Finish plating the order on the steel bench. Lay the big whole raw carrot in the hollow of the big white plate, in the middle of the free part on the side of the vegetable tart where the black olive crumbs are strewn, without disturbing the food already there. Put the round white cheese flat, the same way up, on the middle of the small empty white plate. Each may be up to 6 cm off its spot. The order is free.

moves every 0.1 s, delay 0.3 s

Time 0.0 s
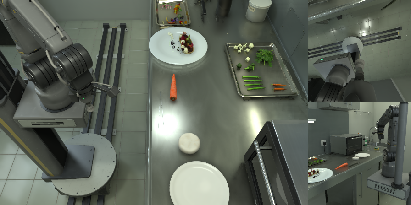C552 R450653361500600500500500400040e390580420

hold
B500495500
B500481500
B500466500
B500458500
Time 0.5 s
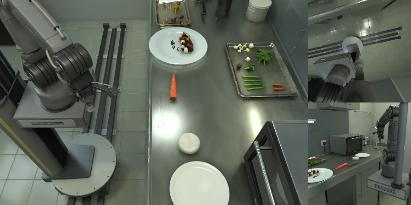C552 R450653361500600500500500400040e390580420

B500460500
B500471500
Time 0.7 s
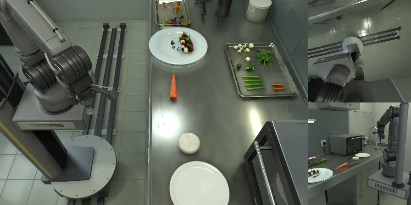C552 R450653356500600500500500400040e390580417

B500487500
hold
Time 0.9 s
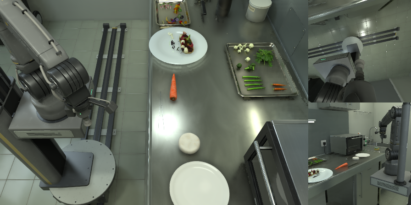C552 R450653346500600500500500400040e390580407

hold
hold
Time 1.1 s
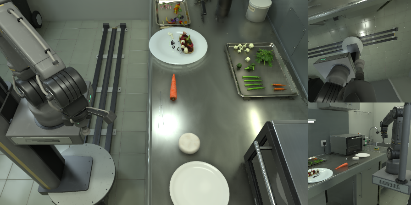C552 R450653339500600500500500400040e390580400

hold
hold
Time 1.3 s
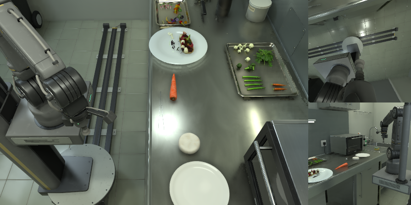C552 R450653341500600500500500400040e390580399

R509503502
R519506504
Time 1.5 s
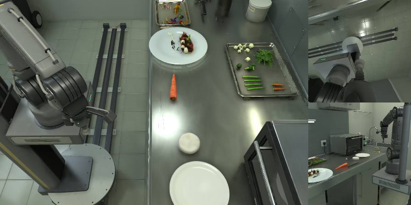C552 R450653341500600500500500400040e390580400

R530510507
R539512510
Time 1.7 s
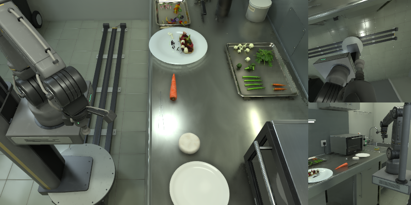C552 R451653341500600500500500400040e390580400

R545514511
R546515511
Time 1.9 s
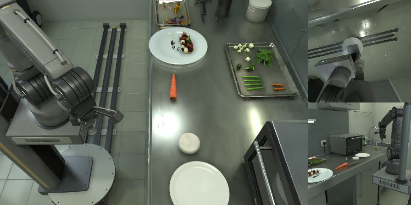C552 R454654341500600500500500400040e392580398

R546515511
R547515511
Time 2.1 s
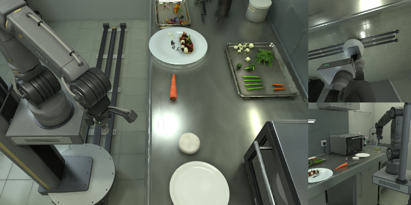C552 R465658344500600500500500400040e397580394

R547515511
R547515511
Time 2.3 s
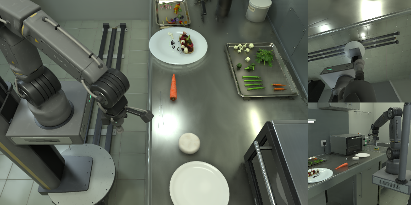C552 R476661346499600500500500400040e404581389

R547515511
R546515511
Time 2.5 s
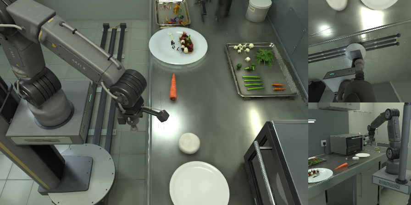C552 R487665349499600500500500400040e412582385

R546516511
R545518511
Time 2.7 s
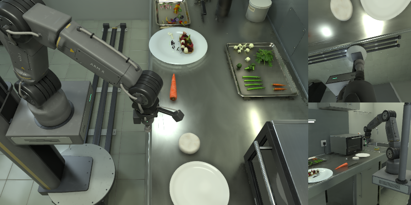C552 R497668351499600500500500400040e420585381

R544522511
R542525510
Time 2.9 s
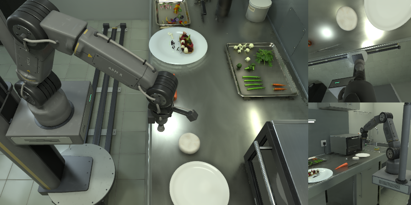C552 R505671353499600500500500400040e428588379

R534528508
R523529505
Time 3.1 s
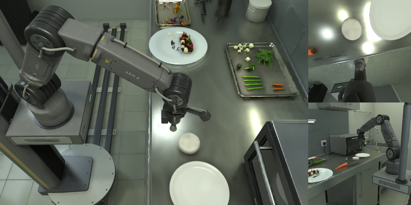C552 R518676356499600500500500400040e437593377

R512524502
R504517500
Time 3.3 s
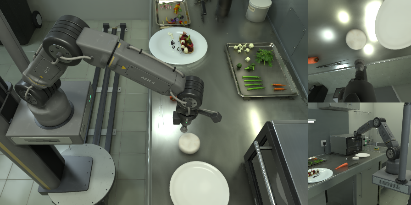C552 R527682358499600500500500400040e446599376

R500509500
hold
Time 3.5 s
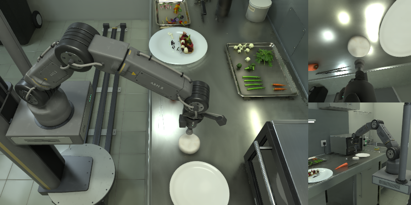C552 R531688359499600500500500400040e451604375

hold
hold
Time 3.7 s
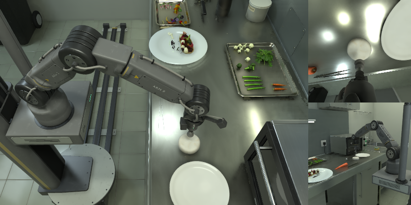C552 R531691359500600500500500400040e453606375

R501510500500500500460
R502520500
R502525500
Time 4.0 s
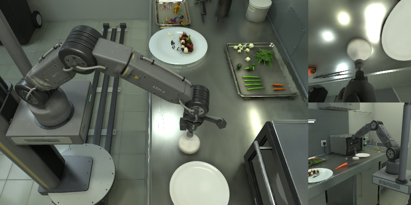C552 R531692360500600500500500400040e453606375

R501524500
R500519500
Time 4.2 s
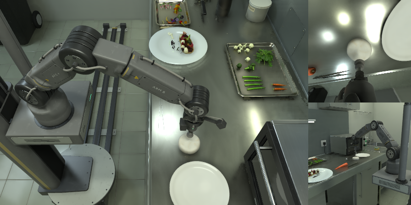C552 R531692359500600500500500400040e454607375

R500512500
R500505500
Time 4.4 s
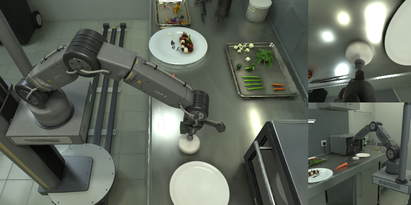C552 R532699359500600500500500400000e456609374

hold
hold
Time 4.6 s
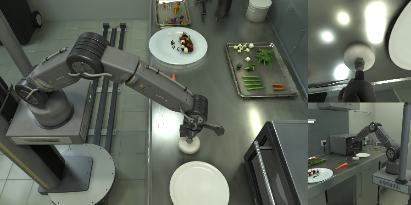C552 R532703359500600500500500400000e457611374

R500494500
R500486499
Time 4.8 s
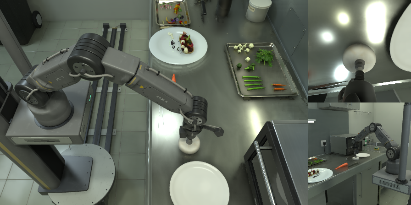C552 R532704359500600500500500400000e458612374

R500475494
R501468486
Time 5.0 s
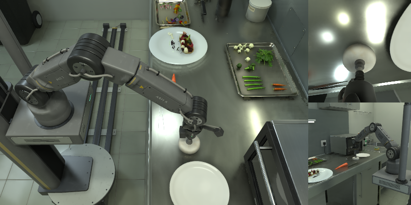C552 R532704359500600500500500400000e457612374

R503471472
R503480459
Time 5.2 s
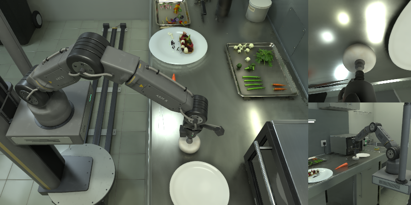C552 R532702359500600500500500400000e457610374

R504490451
R504497449
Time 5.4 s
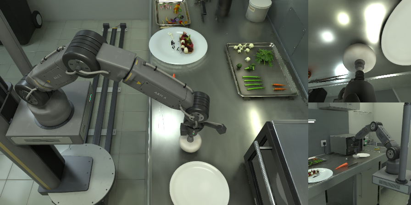C552 R532695356500600500500500400000e455609373

R504502450
R504506451
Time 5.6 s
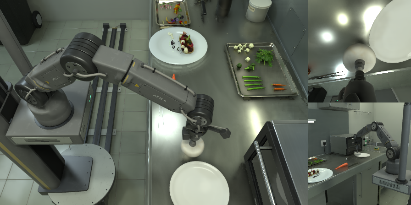C552 R533690347500600500500500400000e454610370

R503515458
R502524467
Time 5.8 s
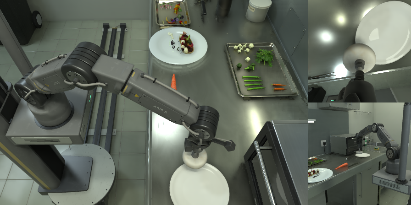C552 R534689339500600500500500400000e456614365

R502524481
R501520493
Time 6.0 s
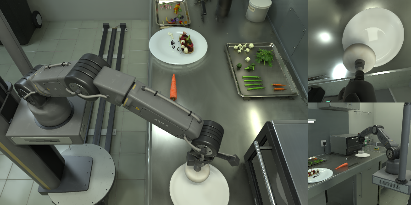C552 R535690325500600500500500400000e458620360

R500514500
R500509501
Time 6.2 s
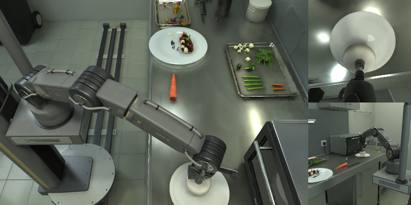C552 R535696317500600500500500400000e460626356

hold
hold
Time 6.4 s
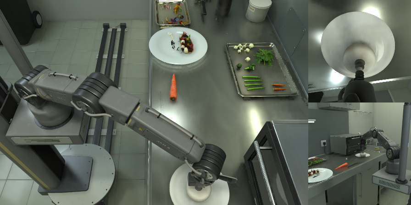C552 R535700315500600500500500400000e460629355

R500502500500500500530
hold
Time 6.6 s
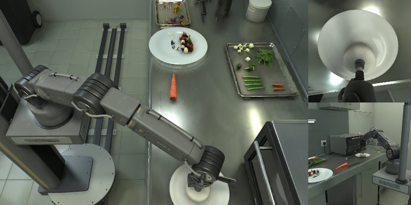C552 R535702315500600500500500400000e461630355

hold
hold
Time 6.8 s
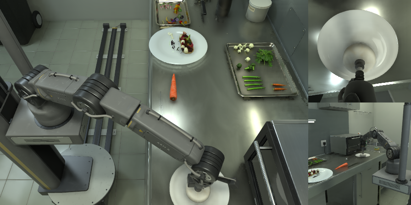C552 R535703315500600500500500400000e461630355

hold
hold
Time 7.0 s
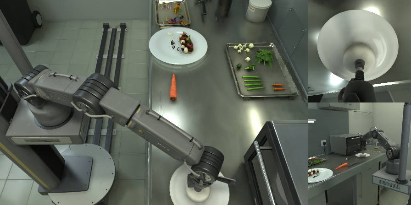C552 R535703315501600500500500400000e461630354

R500499500
R500493500
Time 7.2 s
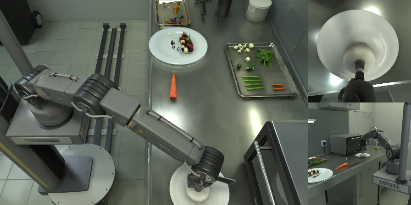C552 R535703315500600500500500400040e461630354

R500485501
R500474503
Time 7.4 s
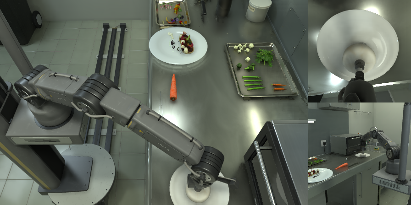C552 R535703315500600500500500400040e461630354

R499466508500501500500
R497465520500504500500
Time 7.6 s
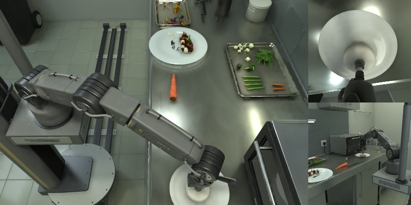C552 R535701315500600500500500400040e460629355

R495469533500507500500e488469516
R493480542500511500500e487468519
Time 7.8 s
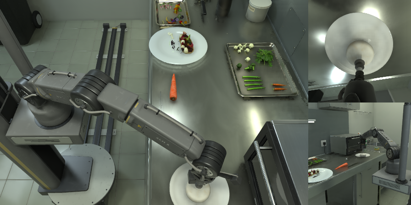C552 R535694316500600500500500400040e460627355

R492491547500514501500
R492497549500514501500
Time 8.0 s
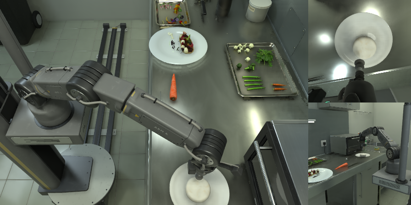C552 R534687322500600500496500400040e458621358

R492500550500514500500
R492500549501515500500
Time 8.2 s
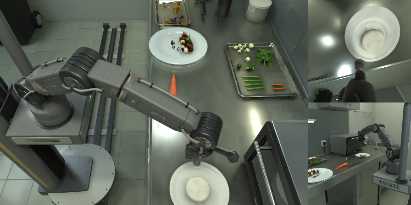C552 R533683332500600500486500401040e455614363

R492500549501515500500
R492500550500515500500
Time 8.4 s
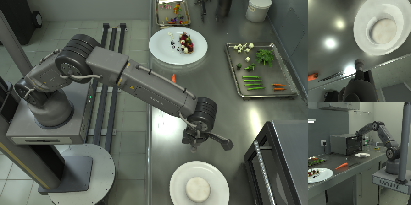C552 R531683343500600499476499403040e452608368

R492499550500515500500
R492499550501514500500
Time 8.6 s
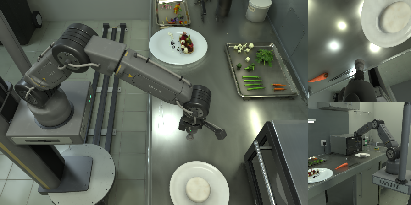C552 R529683354500600500464500407040e450604374

R492500550501514501500
R492500549500515501500
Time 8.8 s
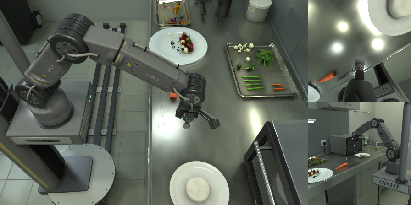C552 R528683363500600500456500410040e448601380

R492500549500515500500
R492500550500514500500
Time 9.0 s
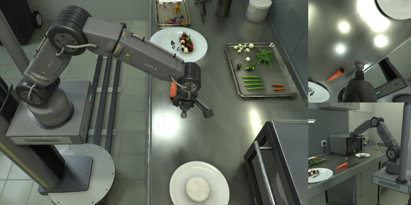C552 R526683377500600500444500417040e446598385

R492501549500512500500
R492504548500509500500
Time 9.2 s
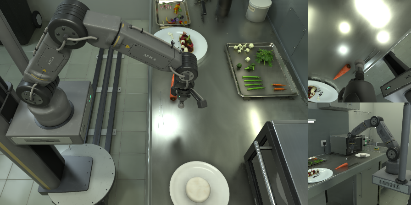C552 R524683388500600500435500424040e445597389

R493509545501506500500
R495515532
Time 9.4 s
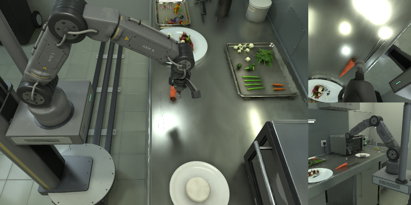C552 R523683396500600500429500430040e444595394

R497519518
R499515508
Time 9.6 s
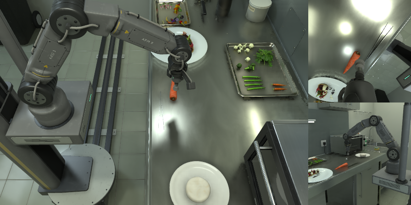C552 R520684410500600500423500436040e443595398

R500509502
hold
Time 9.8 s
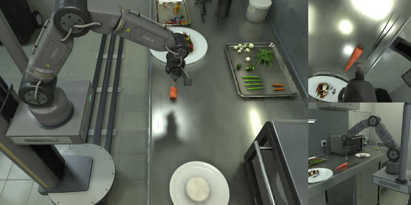C552 R520688416500600500422500437040e444596401

hold
hold
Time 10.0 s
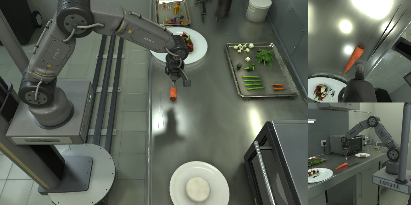C552 R520691417500600500423500437040e445597402

R500508500500500500460
R501516501
R501522502
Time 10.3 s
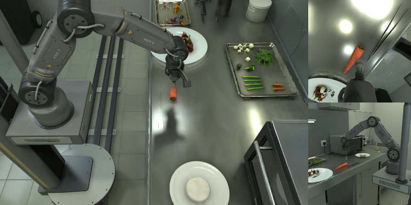C552 R519691417500600500423500437040e446597402

R501524502
R501520501
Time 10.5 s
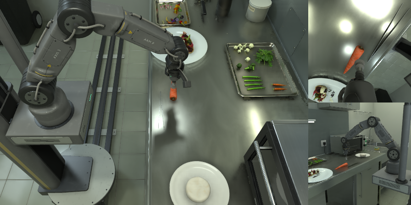C552 R519693417500600500423500437040e446598402

R500514500
R499509500
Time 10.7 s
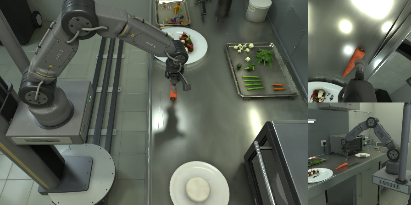C552 R520697418500600500423500437000e448599403

R500506500
R500504500
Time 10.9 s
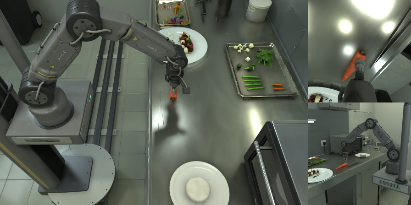C552 R520702418500600500423500437000e451601403

hold
hold
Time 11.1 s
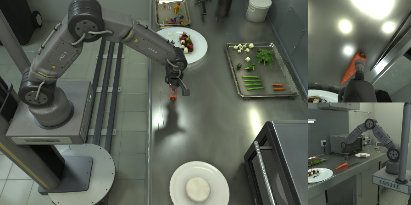C552 R520704418500600500423500437000e452602403

R500496500
R500488501
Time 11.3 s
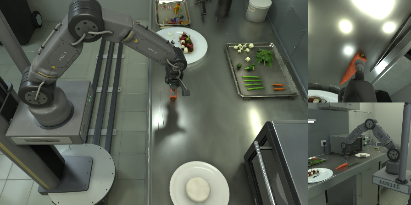C552 R520704418500600500423501437000e452602403

R500474503
R500464508
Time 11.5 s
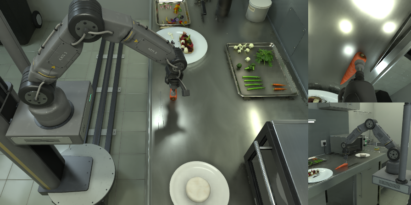C552 R520705418500600501423501437000e452602403

R500463520500499500500
R499468533
